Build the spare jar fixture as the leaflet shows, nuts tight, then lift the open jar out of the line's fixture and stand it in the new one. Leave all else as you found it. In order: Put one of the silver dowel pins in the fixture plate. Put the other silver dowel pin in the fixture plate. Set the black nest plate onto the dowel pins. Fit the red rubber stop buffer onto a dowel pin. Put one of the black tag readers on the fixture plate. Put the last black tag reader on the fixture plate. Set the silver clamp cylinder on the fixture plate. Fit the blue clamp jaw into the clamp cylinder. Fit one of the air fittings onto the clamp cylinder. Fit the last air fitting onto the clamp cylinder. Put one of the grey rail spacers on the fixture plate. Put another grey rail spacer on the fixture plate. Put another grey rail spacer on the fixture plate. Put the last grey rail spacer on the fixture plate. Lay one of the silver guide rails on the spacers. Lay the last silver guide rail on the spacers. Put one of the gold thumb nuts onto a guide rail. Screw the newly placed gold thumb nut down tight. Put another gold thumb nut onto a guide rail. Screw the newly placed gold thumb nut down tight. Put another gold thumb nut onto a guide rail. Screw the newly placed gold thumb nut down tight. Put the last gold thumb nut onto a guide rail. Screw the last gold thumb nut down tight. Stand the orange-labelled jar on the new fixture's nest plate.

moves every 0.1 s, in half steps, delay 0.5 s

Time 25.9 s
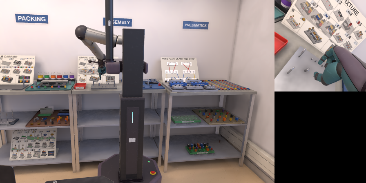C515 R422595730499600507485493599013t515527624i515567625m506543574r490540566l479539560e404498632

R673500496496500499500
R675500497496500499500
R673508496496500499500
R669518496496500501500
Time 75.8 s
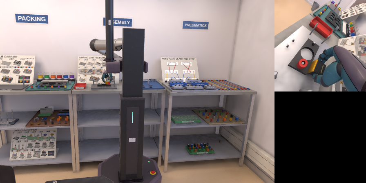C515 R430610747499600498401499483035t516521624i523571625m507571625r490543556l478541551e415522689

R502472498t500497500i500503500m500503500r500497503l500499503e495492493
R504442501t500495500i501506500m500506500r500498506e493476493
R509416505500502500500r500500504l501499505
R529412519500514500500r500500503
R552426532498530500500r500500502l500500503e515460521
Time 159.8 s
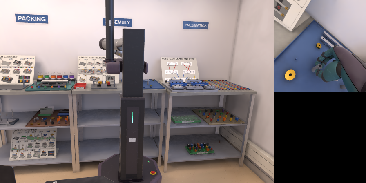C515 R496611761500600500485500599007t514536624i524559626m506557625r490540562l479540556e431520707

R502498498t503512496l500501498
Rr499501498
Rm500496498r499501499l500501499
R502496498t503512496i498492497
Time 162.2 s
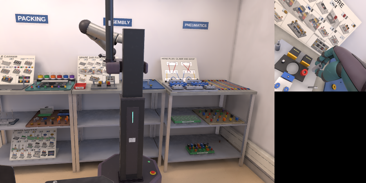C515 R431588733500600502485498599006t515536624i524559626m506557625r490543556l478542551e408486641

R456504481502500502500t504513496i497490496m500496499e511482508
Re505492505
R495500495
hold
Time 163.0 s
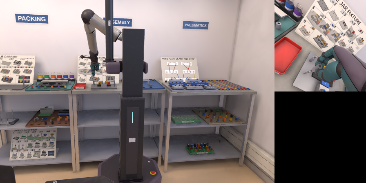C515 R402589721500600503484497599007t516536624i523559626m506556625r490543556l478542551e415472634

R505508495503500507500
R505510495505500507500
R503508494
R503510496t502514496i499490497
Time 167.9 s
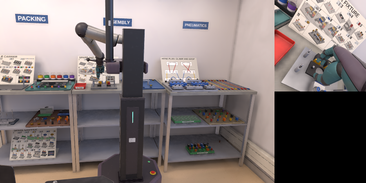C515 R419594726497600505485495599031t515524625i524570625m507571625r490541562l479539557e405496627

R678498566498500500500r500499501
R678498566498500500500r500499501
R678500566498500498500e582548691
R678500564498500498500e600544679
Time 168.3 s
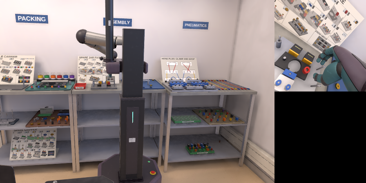C515 R446593737498600503484497599032t515523625i524570625m507570625r490541565l479539559e402508649

R678502564e616542668
R677510562498502498500e626540651
R663528558498502498500e626546627
R640544550e616550599
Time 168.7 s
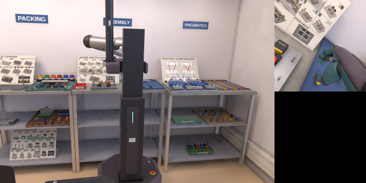C515 R474593749498600502484498599032t515523625i524570625m507570625r490540566l479539560e410516680

R598552533
R558548519500500500500
R527534506
hold
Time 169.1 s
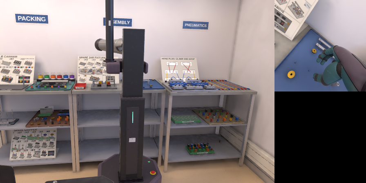C515 R501595759499600501485499599032t515523625i524570625m507570625r490540566l479539560e429523705

hold
hold
hold
hold
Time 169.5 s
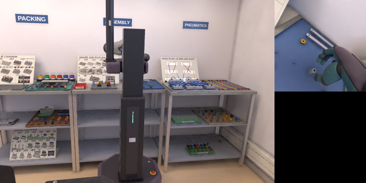C515 R514602764500600500485500599032t515523625i524570625m507570625r490540566l479539560e440529713

hold
R500498500
hold
R498500500
hold
R500500498
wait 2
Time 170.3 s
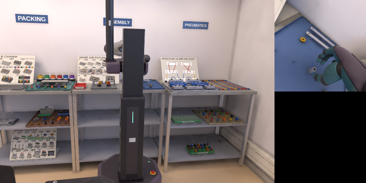C515 R514603764500600500485500599032t515523625i524570625m507570625r490540566l479539560e441530714

R502506498
R502514498
R500528498
R500540498
R501540496
R503534496
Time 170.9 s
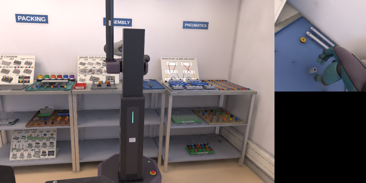C515 R514604764500600500485500599032t515523625i524570625m507570625r490540566l479539560e440530713

hold
R502510498
hold
Rt500507500i500496501m500495500
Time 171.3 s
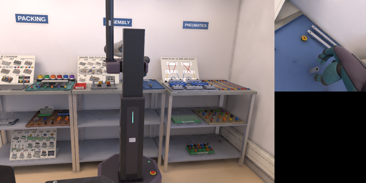C515 R514609764500600500485500599032t515523625i524570625m507570625r490540566l479539560e441532713

hold
Rt500507500i499495500m500495500
Rt500506500i499493500m500495500
Rt500506500i500493500m500495500
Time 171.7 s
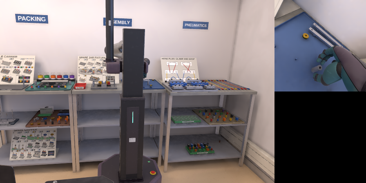C515 R514611764500600500485500599032t515523625i524570625m507570625r490540566l479539560e442533714

Rt500506500i500494500m500495500
Rt500506500i500493500m500494500
Rt500501499i500498499m500494500
Rt501506498i500497499m500499499
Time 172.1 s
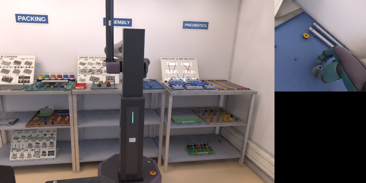C515 R514612764500600500485500599017t515531625i523564626m506564625r490540566l479539560e442534714

Rt501512496i499496498m500498498r500501498l500500499
Rt502517495i499493498m499496497r500500497l501500497
Ri498492497m499494497r500500497
Rr500500497l501501497
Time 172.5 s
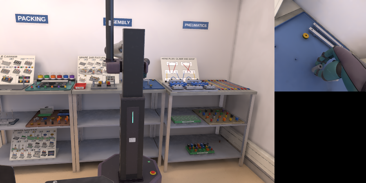C515 R514611763500600500485500599010t515534626i524558626m507559626r490540566l479539560e442534714

Rr500500497e498506498
Rr500500497l500500498
Rt501510497i499494498m500496498r500500497l500500498
Rl500500498
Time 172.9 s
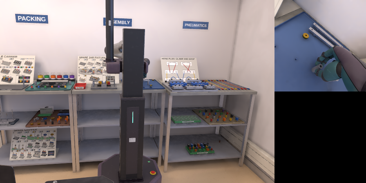C515 R514612763500600500485500599007t515536625i524559626m506560625r490540563l479539557e442534714

Rr500501497l500501498
Rt502510497m500495498l500501498
hold
Rt503510497r499501499l500501499
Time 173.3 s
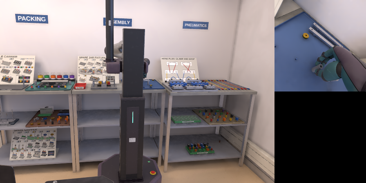C515 R514612763500600500485500599008t515536625i524558626m506559625r490540560l479540554e441534713

hold
hold
R500486498r500502499l500500499
R500466498
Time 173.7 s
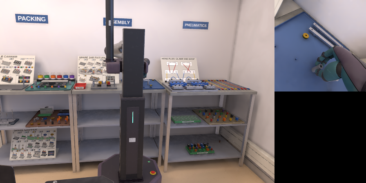C515 R514612763500600500485500599007t514536625i524558626m506559625r491541557l479541552e441534713

R498430498e486464498
R488400496e477448492
R455384487e446436469
R417388475e420430443
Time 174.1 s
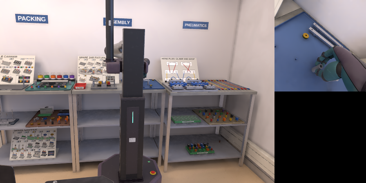C515 R514611763500600500485500599007t514536625i524558626m506559625r490542556l478542551e441534713

R376418463502500500500e393436409
R349450456t504512496i498493498m500495498e379450378
R335476452t504514496m500494498e379464356
R330490449502500500500t504514495i498492497e391470341
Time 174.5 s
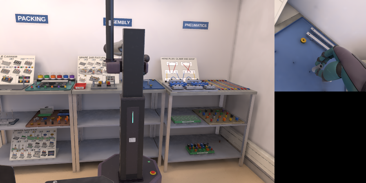C515 R512598763500600500485500599007t514536625i524558626m506559625r490543556l478542551e438527712

R330496449e405474331
R330498449m500494497e422472326
R342500451
R357502456502498502500
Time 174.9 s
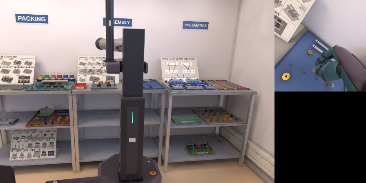C515 R490588757500600501485499599007t515537625i524558626m506559625r490543556l478542551e420518695

R392504467
R427508477
R459508488500500500500
hold
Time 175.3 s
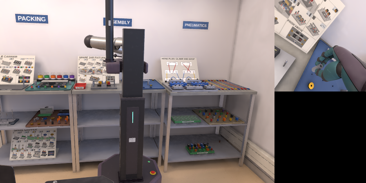C515 R463588750500600502485498599006t515537624i524558626m506559625r490543556l478542551e405514668

hold
hold
hold
R503500496502500500500
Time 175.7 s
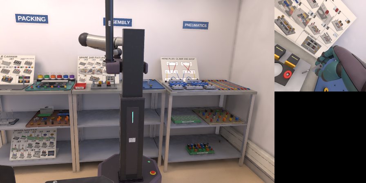C515 R448589746499600503484497599006t515537624i524558626m506559625r490543556l478542551e402511654

R501502494506500503500
R502506490510500504500
R504508490512500504500
R503510492
R505512495
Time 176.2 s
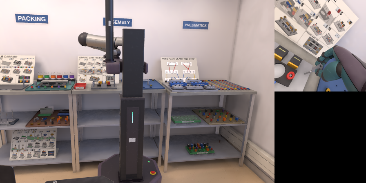C515 R447589746499600503484497599006t515537624i524558626m506559625r490543556l478542551e402511653

R503512496
R502512498
R502512498
R502510498
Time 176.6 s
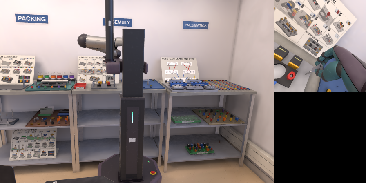C515 R447590745498600508485492598007t515537624i524558626m506559625r490543556l478542551e402514651

R502510498
R502510498
R502512498
R502512498
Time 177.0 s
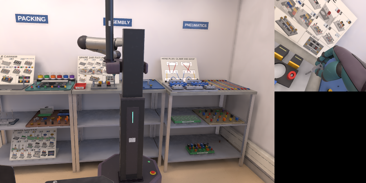C515 R447592744498600508485491598007t515537624i524558626m506559625r490543556l478542551e401517650

R502512498
R502508498
R502506498
hold
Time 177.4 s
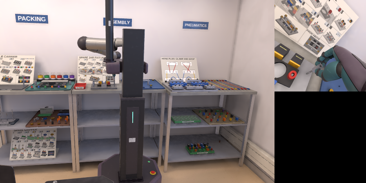C515 R447594744498600508485491598007t515537624i524558626m506559625r490543556l478542551e401518651

hold
hold
hold
R502502498
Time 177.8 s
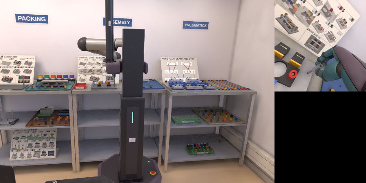C515 R447596744498600508485491598007t515537624i524558626m506559625r490543556l478542551e401520651

R502508498
R502518498
R502528498
R502536498
R502540498
R502542498
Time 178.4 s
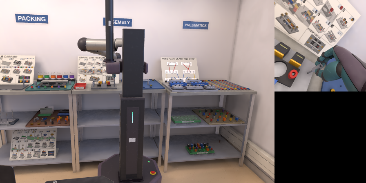C515 R447596744498600508485491598007t515537624i524558626m506559625r490543556l478542551e401520651

R502540498
R502532498
R502522498
R502512498
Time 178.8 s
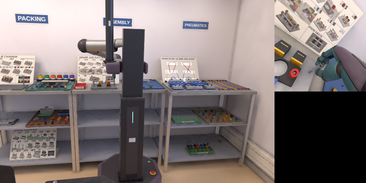C515 R447601745498600508485491598006t515537624i524558626m506559625r490543556l478542551e402524651

hold
hold
hold
hold
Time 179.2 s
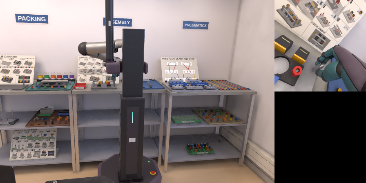C515 R447607745498600508485492598006t515537624i524558626m506559625r490543556l478542551e402529651

Rt502507498i499496499m500497499
Rt500499500i500499500m500499500
Rt500498500i500502500m500502500
Rt500496500i500504500m500504500
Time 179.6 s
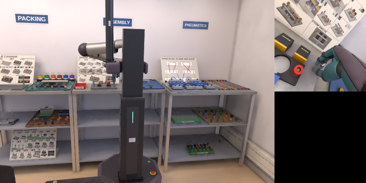C515 R447608745498600508485491598007t515537624i524558626m506559625r490543556l478542551e402530651

R500498498t500490500i500510500m500510500r500499502l500499501
Rm500510500r500496504l501498505
Rt500494500i500505500m500504500r500499505l501499504
R502498498r500499503l501498504
Rt501500500r500501504l500499504
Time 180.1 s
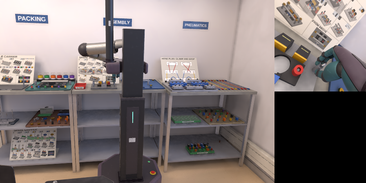C515 R447608745498600508485491598012t514534625i524560626m506561625r490543556l478542551e402530651

Rl500499504
Rr500501503l500501503
R502496498r500500502l501500502
R502490498
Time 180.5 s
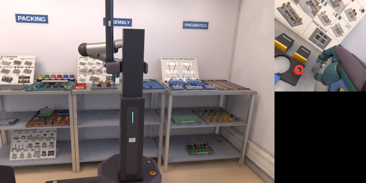C515 R447608744498600508485491598028t514526625i524568626m506569625r490541561l479540555e402530651

R502478498r500499501
R510454502t500498500i499502500m500502500r500499501
R524422504
R559414513498500500500
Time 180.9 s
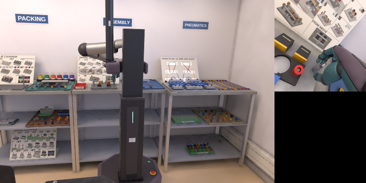C515 R447608744498600508485491598028t515526625i524568626m506568625r490542564l478539559e402529651

R606430524e518478596
R644456536496500499500e537510641
R668478542496500499500e559532669
R677490544494500499500e578540678
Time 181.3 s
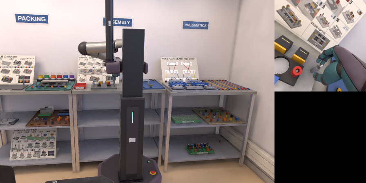C515 R448602745498600508484491598030t515524625i524570626m506570625r490541566l479539560e402525652

R680496542494500499500e595538674
R680498542e614534667
R680498542496500499500e626528655
R682502542496500499500e640524643
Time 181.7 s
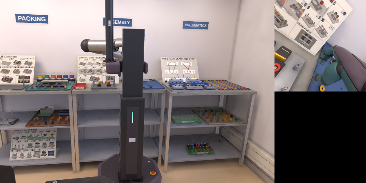C515 R467593750498600507484493599031t515524625i523570626m506570625r490540566l479539560e406524670

R681506544494500499500e648528626
R672520541e650526606
R653538534496500499500e637534580
R618548524
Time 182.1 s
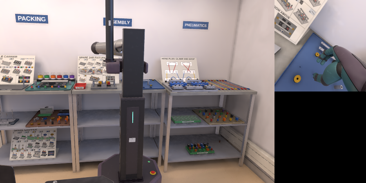C515 R495593757499600504484496599031t515524625i523570626m506570625r490540566l479539560e423529698

R575552514
R539542508500500498500
hold
hold
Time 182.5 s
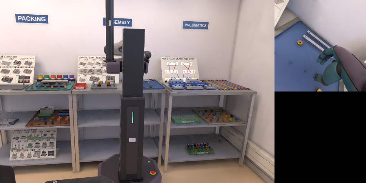C515 R522596764499600501484499599031t515524625i523570626m506570625r490540566l479539560e446534716

hold
R500500498
hold
hold
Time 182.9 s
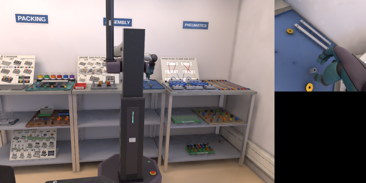C515 R532603766500600500484500599031t515524625i523570626m506570625r490540566l479539560e455537720

R500506498
R500516498
R500530498
R500540498e507522497
R502540498500502500500e503526494
R502532498
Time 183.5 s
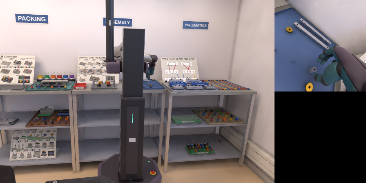C515 R532603766500600500484500599031t515524625i523570626m506570625r490540566l479539560e455538720

R500520498
hold
hold
Rt500506500i500493500m500495500
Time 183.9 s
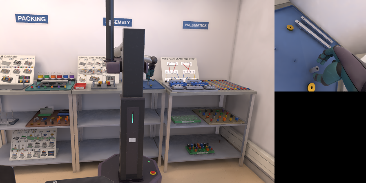C515 R532609766500600500484500599031t515524625i523570626m506570625r490540566l479539560e456540719

hold
Rt500506500i500493500m500495500
Rt500505500i500493500m500495500
Rt500505500i500493500m500495500
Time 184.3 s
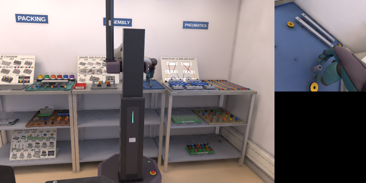C515 R532612766500600500485500599031t515524625i523570626m506570625r490540566l479539560e456542719

Rt500505500i500493499m500495500
Rt500505500i500492499m500495500
Rt500500499i500498499m500495500
Rt500500499m500497500
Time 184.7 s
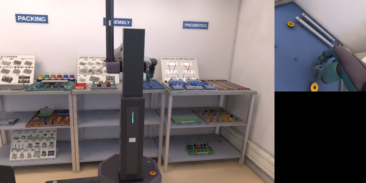C515 R532612766500600500485500599017t515531625i523562626m506564625r490540566l479539560e456542719

Rt501509498i499497499m500499499l500501499
Rt501515496i499494498m500498498r500500497l500500498
Rt501513497l501500497
Rm499495498r500500497l501500497
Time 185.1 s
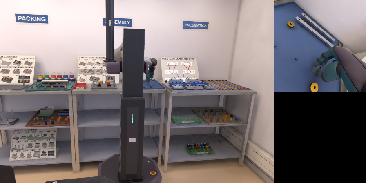C515 R532612766500600500485500599009t515533625i524556626m507558626r490540566l479539560e456542719

Rt503509497r500500497
Rr500500497l500500497
Ri498494498r500500497
hold
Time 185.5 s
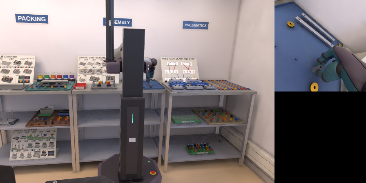C515 R532612766500600500485500599007t514535624i524556626m507559626r490540564l479539558e456542719

Rr500501497l500501498
hold
hold
R502486498i499493498r499501499l500501499
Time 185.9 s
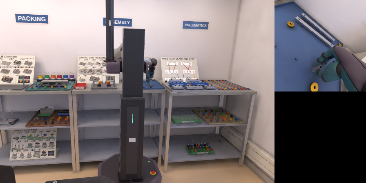C515 R532612766500600500485500599007t514535624i524556626m506558625r490540560l479539555e456542719

R500470498
R500438498
R493410495r500501499l500501499e483458503
R466390485e458446494
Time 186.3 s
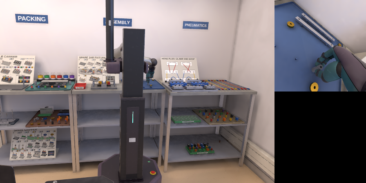C515 R532612766500600500485500599007t515535624i524556626m506558625r490541557l479540553e456542719

R434386468e427446475
R398410450e396452452
R370442437t502512497i498492497m500495498e376464426
R355472429502500502500t502513496m500495497e361480402
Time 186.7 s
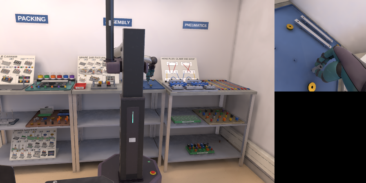C515 R531604766500600500485500599006t515535624i524555626m506558625r490542557l478541552e455538720

R348488426e364482384
R348494424i497492497e369484366
R348498424t503513496e372482347
R348498424500498500500i498491497
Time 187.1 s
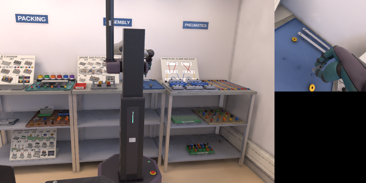C515 R518589760500600500485500599006t515535624i524555626m506558625r490542556l478542551e441530714

R348500424502498500500
R348500424e415466301
R352500425e433460291
R363500430e454458301
